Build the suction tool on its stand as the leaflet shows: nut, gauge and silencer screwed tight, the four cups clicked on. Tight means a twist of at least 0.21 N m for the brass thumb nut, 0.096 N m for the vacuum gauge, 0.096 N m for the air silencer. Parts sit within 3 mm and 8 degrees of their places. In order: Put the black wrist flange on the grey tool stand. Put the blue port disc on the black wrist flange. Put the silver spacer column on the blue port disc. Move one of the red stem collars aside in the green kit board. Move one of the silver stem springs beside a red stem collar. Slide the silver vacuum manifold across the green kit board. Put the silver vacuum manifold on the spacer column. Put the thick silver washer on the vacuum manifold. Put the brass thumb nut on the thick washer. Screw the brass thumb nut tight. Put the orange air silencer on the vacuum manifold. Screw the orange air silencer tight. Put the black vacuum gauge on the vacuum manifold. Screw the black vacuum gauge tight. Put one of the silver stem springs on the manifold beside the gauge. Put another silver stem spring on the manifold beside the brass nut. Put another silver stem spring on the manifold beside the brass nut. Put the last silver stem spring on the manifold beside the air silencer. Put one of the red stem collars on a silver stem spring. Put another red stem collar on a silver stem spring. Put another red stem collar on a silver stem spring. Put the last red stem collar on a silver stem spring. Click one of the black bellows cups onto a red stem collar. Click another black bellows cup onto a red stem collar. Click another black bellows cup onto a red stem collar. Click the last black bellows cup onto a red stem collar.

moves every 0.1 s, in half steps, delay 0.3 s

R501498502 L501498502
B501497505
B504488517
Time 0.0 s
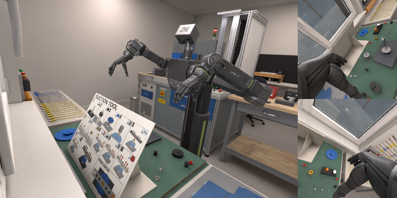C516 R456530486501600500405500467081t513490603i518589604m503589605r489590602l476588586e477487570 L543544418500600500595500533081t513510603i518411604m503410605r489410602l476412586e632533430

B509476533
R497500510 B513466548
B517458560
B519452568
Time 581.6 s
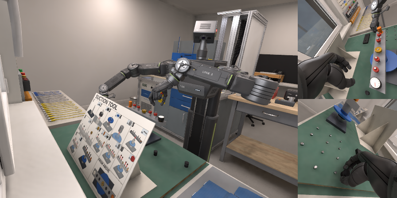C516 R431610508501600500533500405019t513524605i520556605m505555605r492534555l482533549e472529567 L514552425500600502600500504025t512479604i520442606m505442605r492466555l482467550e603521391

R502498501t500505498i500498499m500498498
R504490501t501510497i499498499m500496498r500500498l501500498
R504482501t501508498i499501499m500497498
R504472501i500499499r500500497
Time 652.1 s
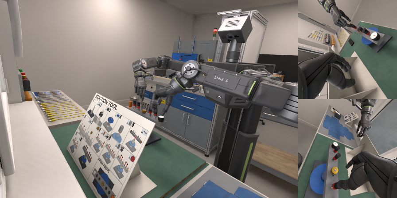C516 R494559461501600501519501402023t512515605i513563606m505537562r492534555l482532550e528509548 L513552397476594475573500431026t512480605i519442605m505441605r492467555l482467550e597520345

Rm500500501r500500501
hold
hold
hold
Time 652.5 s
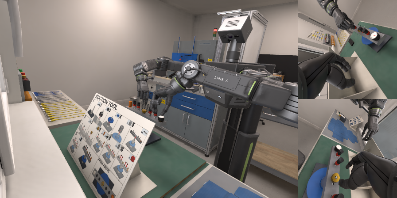C516 R497561457501600501526501403021t512516605i513562605m505536562r492533555l482533550e526511543 L513552397476594475573500431026t512480605i519442605m505441605r492467555l482467550e597520345

R501500504
hold
hold
R501498502
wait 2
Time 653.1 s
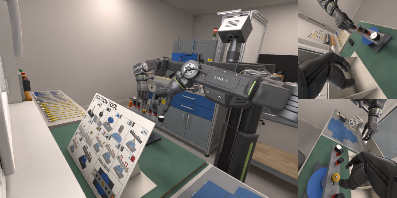C516 R497562457501600501526501403021t512516605i513562605m505537562r492534555l482533550e526511543 L513552397476594475573500431026t512480605i519442605m505441605r492467555l482467550e597520345

R503512503
R505524505e499510502
R505534505e499514502
R505536505e499512498
R505538504
R505536504
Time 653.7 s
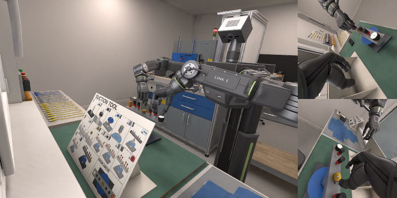C516 R497563458501600501526501403021t512516605i513562605m505537562r492534555l482533550e526512544 L513552397476594475573500431026t512480605i519442605m505441605r492467555l482467550e597520345

R503534503
R503532503
R501522502
hold
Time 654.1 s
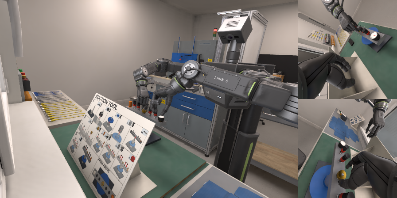C516 R498569458501600501526501403021t512516605i513562605m505537562r492534555l482533550e526514544 L513552397476594475573500431026t512480605i519442605m505441605r492467555l482467550e597521345

hold
hold
hold
R502500501t500505500i500495500
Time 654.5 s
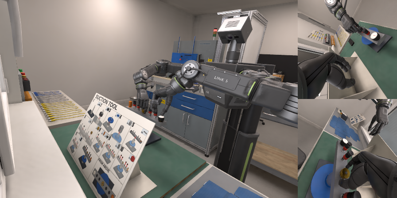C516 R498574458501600501526501403021t512516605i513562605m505537562r492534555l482533550e526516544 L513552397476594475573500431026t512480605i519442605m505441605r492467555l482467550e597521345

R502502501
Rt501505500i500494500
R502500501500502500500t500505500i500494500
R502498501498520499500t500505500i500499500
R501498502498540499500t501506498i501493498l500500499
R503500503500556500500t502519494i503481493m500500498r500500498l500500498e509462521
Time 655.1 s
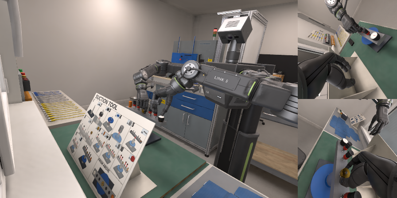C516 R498574458501600501526501403015t512520605i513559606m505537562r492534555l482533550e526517543 L513552397476594475573500431026t512480605i519442605m505441605r492467555l482467550e597521345

R503500503500562500500t504529488i505470487m500500497l501500498
R504498501499566502500t505531486i505468484r500500497l501500498
R502498501498562501500t507531486m500500497l501500498
R502498501498544501500t509531486r500500498
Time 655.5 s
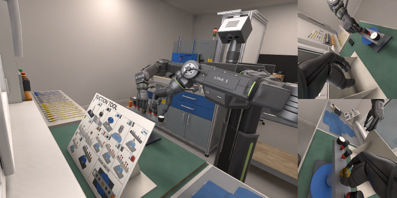C516 R498574458501600500513500401012t512522604i513557606m505537562r492534555l482533550e526514546 L513552397476594475573500431026t512480605i519442605m505441605r492467555l482467550e597521345

R499498502498524499500i504469485m500500497r500500498l500500498
Rt513532486i504470485r500500498l500500498
hold
R501498504500502500500t515532485m500500498r500500498l500501498
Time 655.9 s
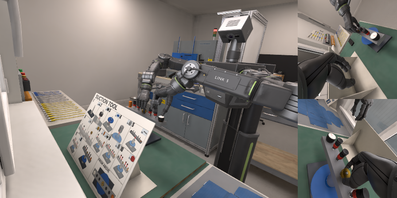C516 R498574458500600500475500403010t506523604i515555605m505537558r492534552l483533547e528505547 L513552396476594475573501431026t512480605i519442605m505441605r492467555l482467550e597520345

hold
Rt516531486i504471486m500500498r500501498
hold
R499498502502510501500
R499498502502526501500t517531486i504472487m500501499r499501499l500501499e502470486
R499498504500530500500
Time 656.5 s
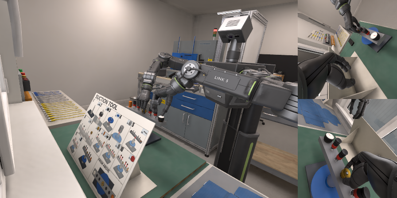C516 R498574458501600500472500404010t506523603i515555605m505537555r492534549l482534544e528504547 L513552396476594475573500431026t512480605i519442605m505441605r492467555l482467550e597520345

R499496504500524500500t518530487i504473488m500501499
Rr500501499
R499498504t520530487
Rt518528487i505476490
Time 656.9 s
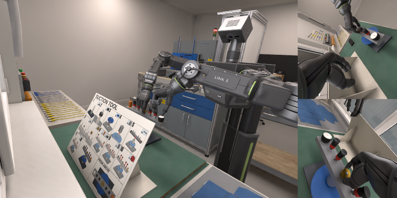C516 R498574458501600500463500407010t506523604i514555605m505537553r491535548l482534543e528501545 L513552396476594475573500431026t512480605i519442605m505441605r492467555l482467550e597520345

Rt515526489i504477491
Rt511520493i503482494
Rt504507499i500493499
Rt499499500i498500500
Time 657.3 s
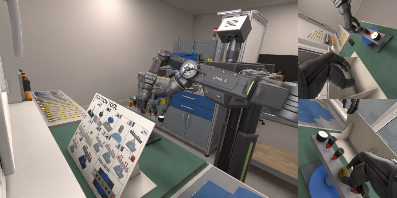C516 R496574459501600500458500409010t511524604i512555605m505538553r491536547l482535543e528500545 L512553397476594475573500431026t512480605i519442605m505441605r492467555l482467550e597520345

Rt500499500i499501500
Rt502498500i500501499
Rt502498500i500501499
Rt502494500i500504500m500500501r500499501l500500501
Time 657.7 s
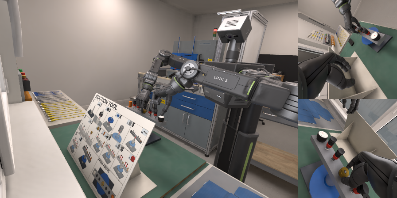C516 R497574459500600500458500409012t509523604i512557606m505538553r491536547l482535543e528500545 L513552397476594475573500431026t512480605i519442605m505441605r492467555l482467550e597520345

Rt502493500i500506500m500499505r500498503l501498502
Rt502496500i500504500m500498506r500499505l500499504
Rt501499500i500501500m500499506r500499504l500499503
Rm500500505
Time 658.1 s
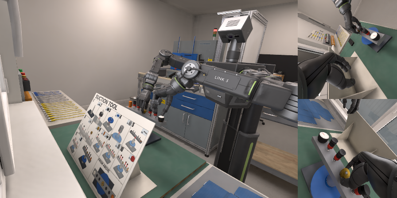C516 R498574458501600500458500409017t510519604i512559605m505538553r492536547l482535543e528500545 L513552396476594475573500431026t512480605i519442605m505441605r492467555l482467550e597520345

Rr500500502l500500501
Rr500500502l500500501
Rm500500501l500500501
Rr500500502l500500501
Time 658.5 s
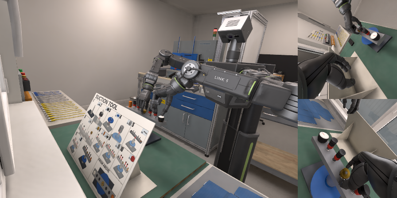C516 R498574458501600500458500409022t512515604i512563605m505536560r492534552l482533547e528500545 L513552397476594475573500431026t512480605i519442605m505441605r492467555l482467550e597520345

Rr500500502l501500501
Rl501500501
R501486502l500500501
R501464502l500500501e507480504
R501454502
hold
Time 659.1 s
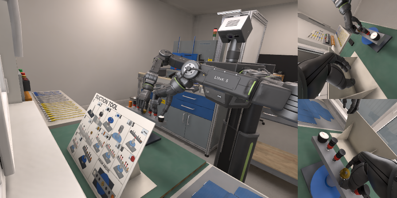C516 R498574458501600500458500409022t512515604i512563605m505536562r492534555l482533549e528500545 L513552397476594475573500431026t512480605i519442605m505441605r492467555l482467550e597520345

hold
hold
R501498502
hold
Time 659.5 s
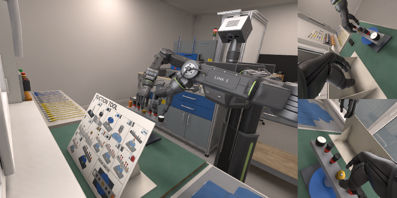C516 R498568458501600500458500409022t512515604i512563605m505536562r492534556l482533550e529497546 L513552397476594475573500431026t512480605i519442605m505441605r492467555l482467550e597520345

R505496504500498500500t500502500i500497500
R521488508501486504500t500505500i500495500
R540476513502474509500i500495500
R553468517503462511500t500504500i500495500
R557466518503458511500t500503500i500495500
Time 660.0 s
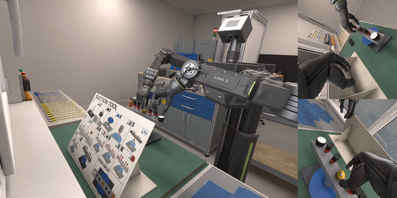C516 R498568459501600500458500409020t512516604i512562605m505536562r492534556l482533550e530497546 L513552397476594475573500431026t512480605i519442605m505441605r492467555l482467550e597520345

R557472512503454511500t500503500i500495500
R555480505501454511500t500503500i500495500e507502519
R551490495501454511500t500504500i500495500
R549496487501454511500t500504500i500495500
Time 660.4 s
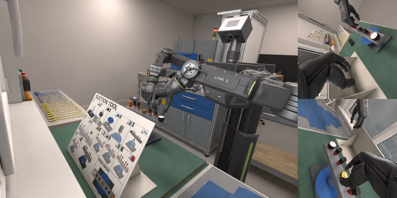C516 R504564461495600501474500403013t512521604i513557605m505536562r492534556l482533550e532496551 L513552397476594475573500431026t512480605i519442605m505441605r492467555l482467550e597520345

R550504478499454512500t500504500i500495500
R550512470499456512500t500504500i500497500
R554526455497456512500t500504500
R558540439497456512500t500504500e471522438
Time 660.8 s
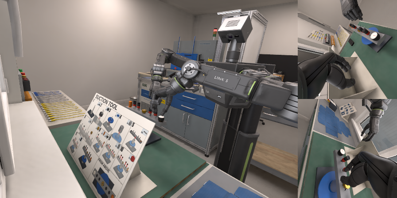C516 R513561460487599500503500400005t512525604i513550606m505536562r492534556l482533550e532496553 L513552397476594475573500431026t512480605i519442605m505441605r492467555l482467550e597520345

R561550423497454512500t501504499i501494498r500500499e467526424
R559554421495456511500t500501500i500500499r500500499e469530417
R550552431495464509500t500501500i500501500r500499500
R539544450496474507500r500500501
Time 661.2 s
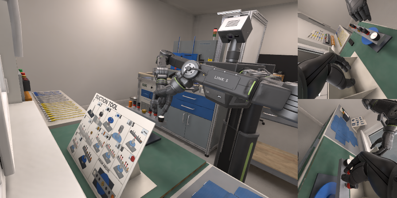C516 R520565453482598495525500403000t513529604i513548606m505536562r492534556l482533550e529499548 L513552397476594475573500431026t512480605i519442605m505441605r492467555l482467550e597520345

R524538473496484505500
R513532489
hold
R503510503
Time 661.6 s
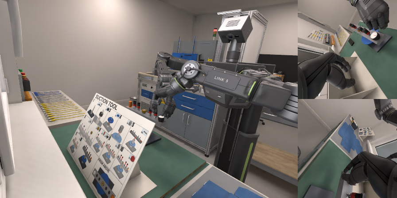C516 R529574440478597489547501412000t513531604i514548605m505536562r492533556l482533550e525504535 L513552396476594475573500431026t512480605i519442605m505441605r492467555l482467550e597520345

R501502502500500500500
hold
hold
hold
